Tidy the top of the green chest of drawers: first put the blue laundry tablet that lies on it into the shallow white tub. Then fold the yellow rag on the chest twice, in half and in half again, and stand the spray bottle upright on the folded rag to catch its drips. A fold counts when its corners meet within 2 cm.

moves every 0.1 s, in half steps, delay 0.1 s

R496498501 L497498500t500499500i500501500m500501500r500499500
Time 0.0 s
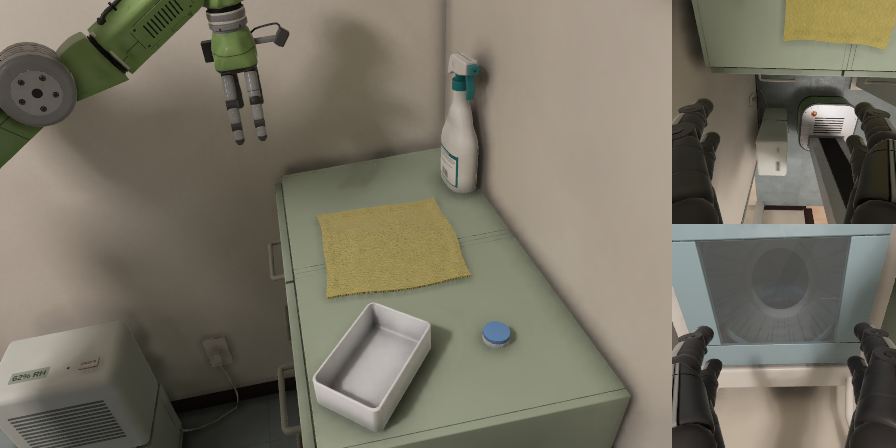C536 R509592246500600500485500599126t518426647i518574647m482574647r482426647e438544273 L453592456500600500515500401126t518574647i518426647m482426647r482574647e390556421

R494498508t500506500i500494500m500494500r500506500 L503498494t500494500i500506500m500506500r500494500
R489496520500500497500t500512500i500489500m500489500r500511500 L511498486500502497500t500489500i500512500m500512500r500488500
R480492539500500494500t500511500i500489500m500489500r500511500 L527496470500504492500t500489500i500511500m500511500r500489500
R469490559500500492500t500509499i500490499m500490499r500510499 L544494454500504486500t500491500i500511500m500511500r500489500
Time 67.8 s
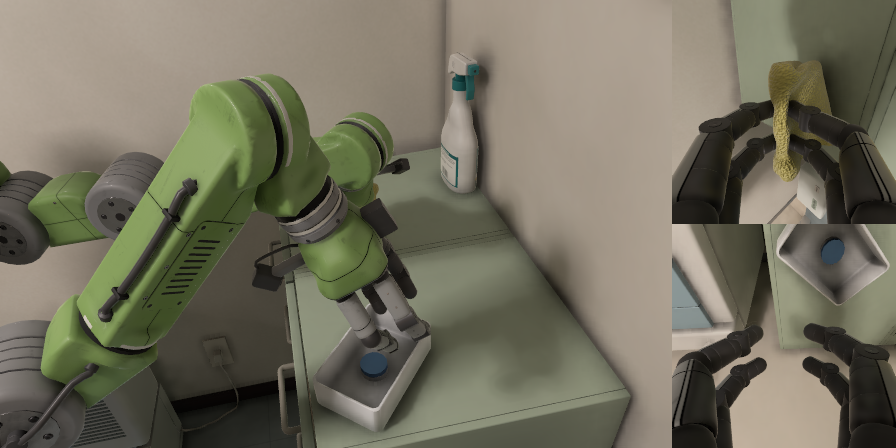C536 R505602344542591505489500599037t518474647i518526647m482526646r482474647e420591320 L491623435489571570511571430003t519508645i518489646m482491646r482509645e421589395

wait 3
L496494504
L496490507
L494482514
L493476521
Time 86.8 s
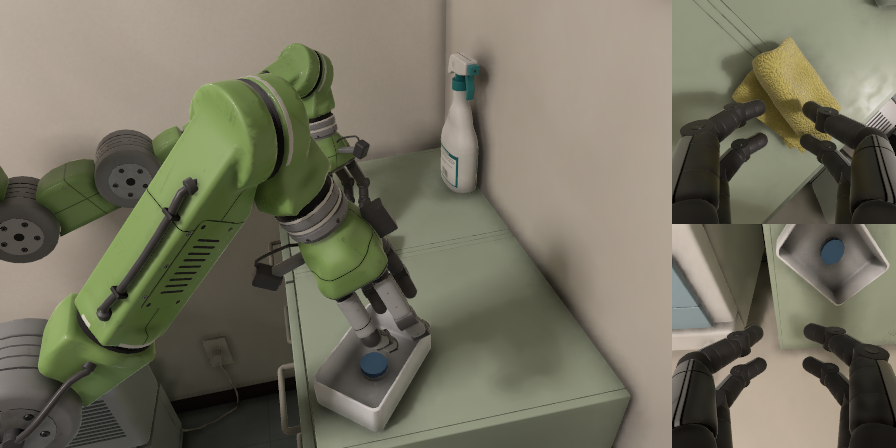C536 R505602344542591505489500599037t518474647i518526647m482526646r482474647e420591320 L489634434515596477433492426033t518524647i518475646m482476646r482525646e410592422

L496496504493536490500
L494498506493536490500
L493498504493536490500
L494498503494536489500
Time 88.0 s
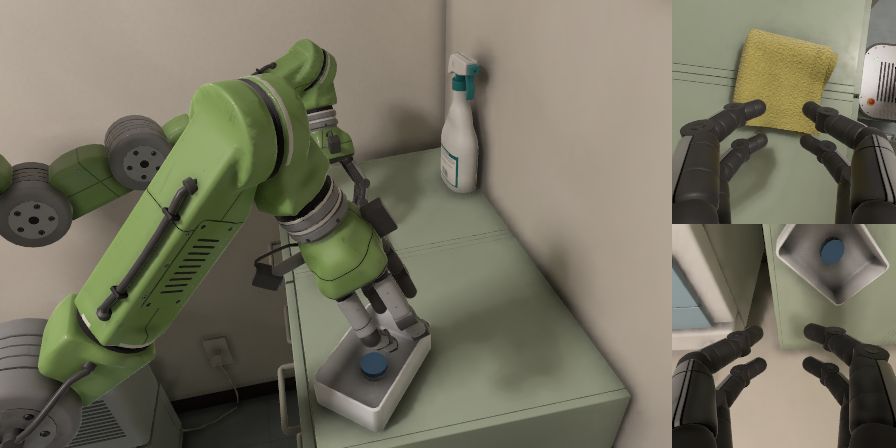C536 R505602344542591505489500599037t518474647i518526647m482526646r482474647e420591320 L488633437510591459403500475033t518524647i518475646m482476646r482525646e412590429

R490502504500498500500t500494500i500506500m500505500r500494500
R482508515501496499500t500489500i500511500m500511500r500489500
R466518531501492496500t500485500i500516500m500516500r500484500
R454526545501488493500t500483500i500517500m500518500r500483500
R442534558501486493500t500487500i500514500m500514500r500486500
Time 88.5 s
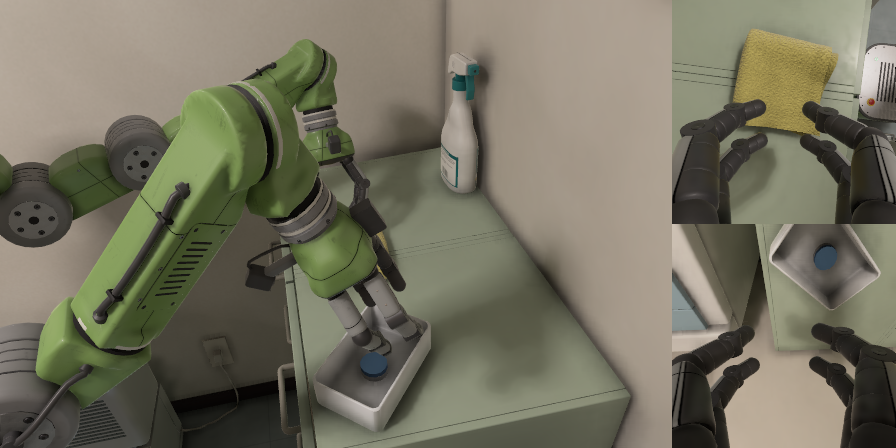C536 R502604347543590506486500599057t518463647i518536647m482536647r482464647e417594321 L488633437510591459403500475033t518524647i518475646m482476646r482525646e412590429

R435538565501484493500e446542511
R432542570501482493500
R432542570504482493500
R432544570504484493500
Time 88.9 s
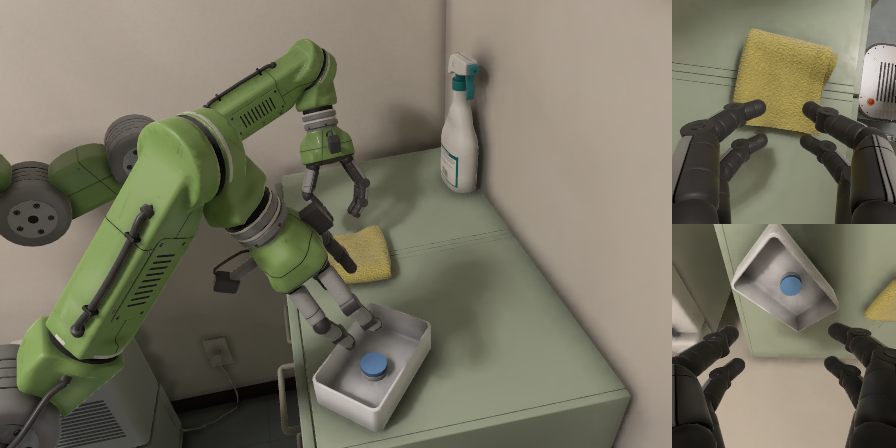C536 R490611361547587512475500597083t518450647i518550647m482550647r482450647e406603324 L488633437510591459403500475033t518524647i518475646m482476646r482525646e412589429

R435542570504484493500 L499498499
R436544572503484494500
R439544572504482493500
R440546573504482493500
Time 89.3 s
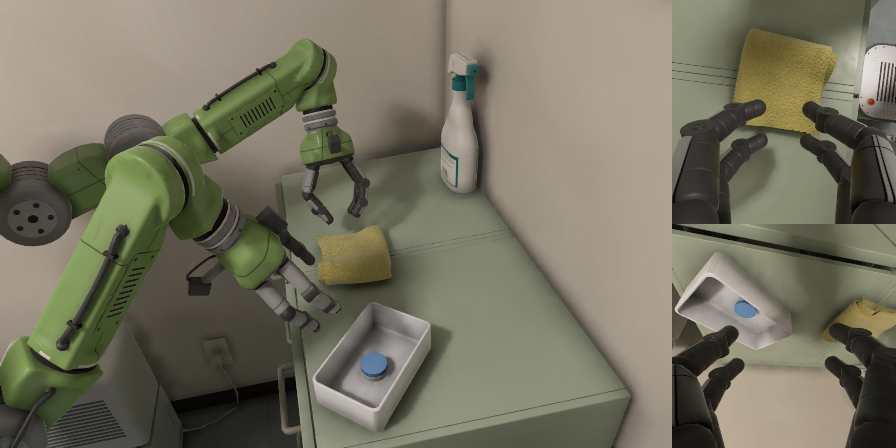C536 R476620376550584520464500593084t518450647i518550647m482550647r482450647e396613326 L488633437510591459403500475033t518524647i518475646m482476646r482525646e412589429

R440546573504484493500
R442546575504484493500
R443544573504484493500
R447540566504486493500
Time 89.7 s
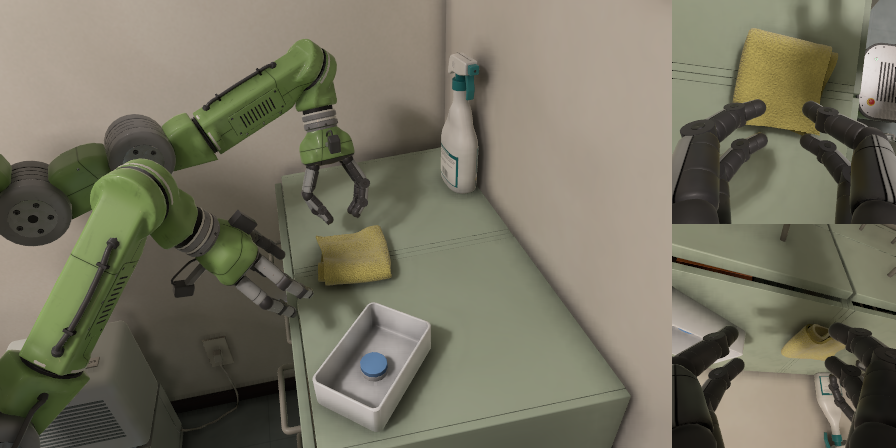C536 R465630392551581527453500588084t518450647i518550647m482550647r482450647e388620327 L488633437510591459403500475033t518524647i518475646m482476646r482525646e412589429

R454534556506486494500
R467526538504490496500
R479514524503494497500
R489504511
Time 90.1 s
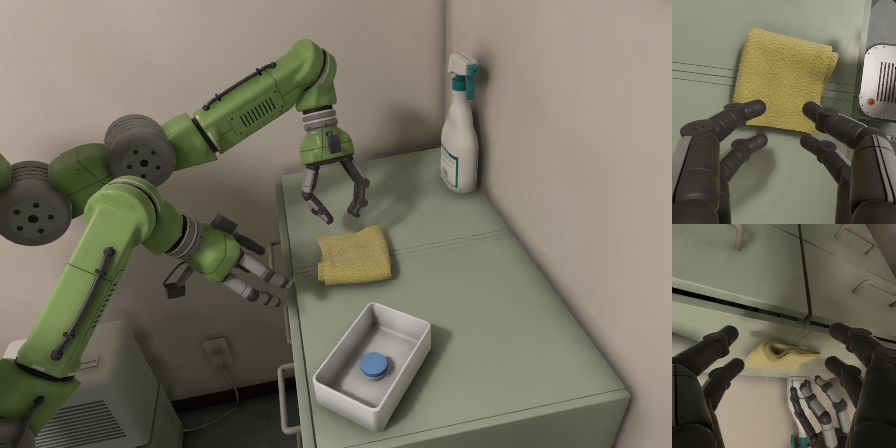C536 R456637405552578534446500584084t518450647i518550647m482550647r482450647e384625328 L488633437510591459403500475033t518524647i518475646m482476646r482525646e412589429

hold
hold
hold
hold
hold
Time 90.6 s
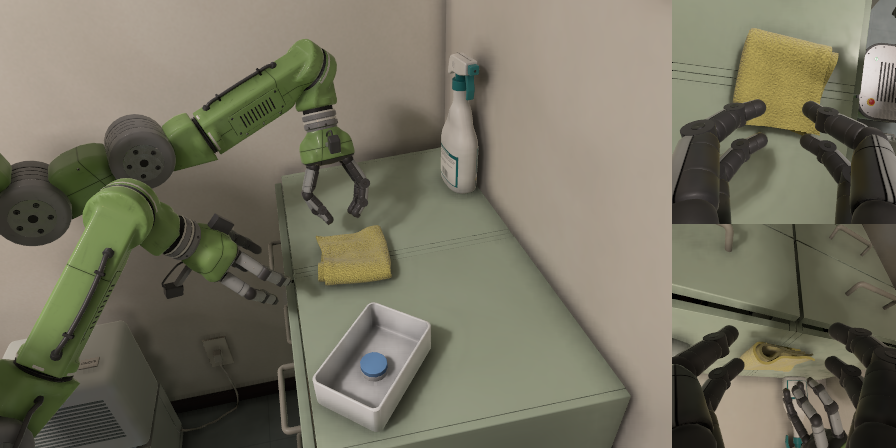C536 R455638407552578535445500583084t518450647i518550647m482550647r482450647e383625328 L488633437510591459403500475033t518524647i518475646m482476646r482525646e412589429

R500500497
hold
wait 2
Re497488494 L499498487499504499500
L502498473494508497500
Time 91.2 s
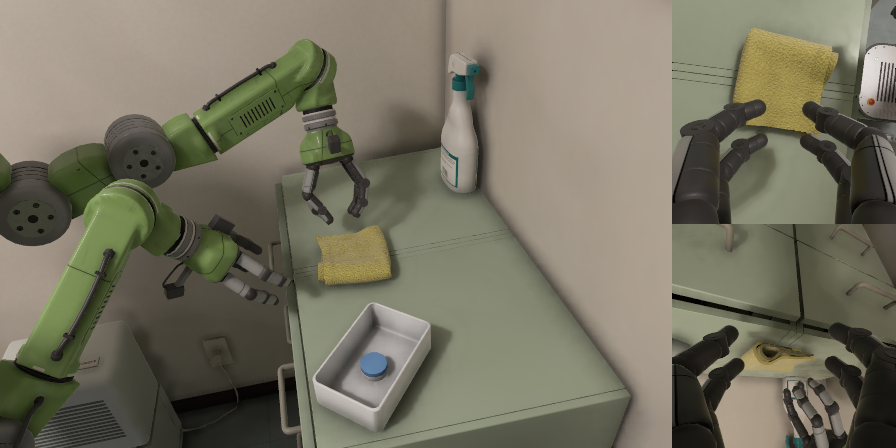C536 R455638406552578535445500583084t518450647i518550647m482550647r482450647e383625328 L488633437510590459403500475033t518524647i518475646m482476646r482525646e412589429

L505500453489512497500
L507504439484516498500
L512502429484518498500
L512502429483518497500
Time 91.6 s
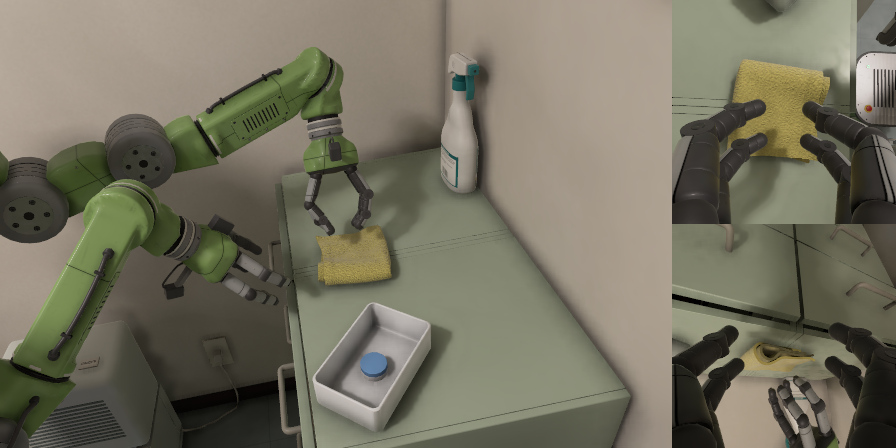C536 R455638406552578535445500583084t518450647i518550647m482550647r482450647e383624328 L489633427507587450401500485033t518524647i518475646m482476646r482525646e414589427

L507506436486516497500
L505510451489512497500
L502518467493508499500
R499498499 L500522483
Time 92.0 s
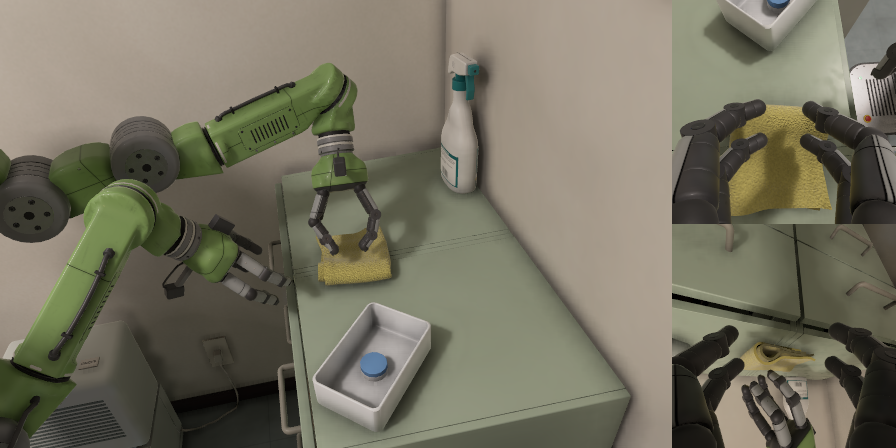C536 R455638406552578535445500583084t518450647i518550647m482550647r482450647e383624328 L491635415503582442400500495033t518524647i518475646m482476646r482525646e416588424

L500520492
L499516493
L499510493
L497504489500502500500
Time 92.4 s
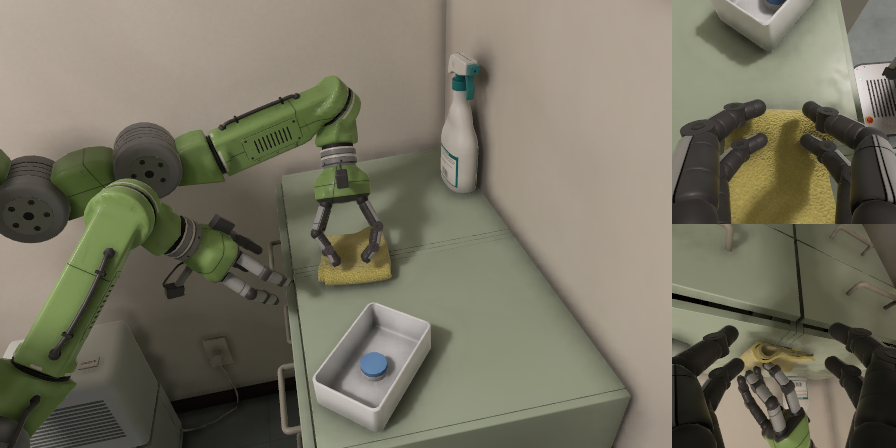C536 R455638407552578535445500583084t518450647i518550647m482550647r482450647e383624328 L491640413502581442400500496033t518524647i518475646m482476646r482525646e417591423

L499500484500506500500
L497498480500508500500
L499498479500508500500
L499496479500508500500
